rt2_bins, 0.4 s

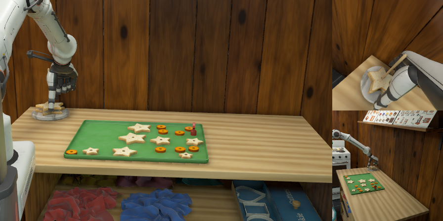R 848 -110 59, 1 14 -99, 100 -6 0, 98, tips 22 -15 175, 22 148 177, 9 62 105, -14 57 93, -30 56 84. Base. Camera -947 -254 573, 94 -17 -29, -17 -99 3

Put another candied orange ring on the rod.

0 126 103 148 128 128 128 121 128 140 129 128 115 129 128 128 128 128 128 128 128 128 128 128 128 128
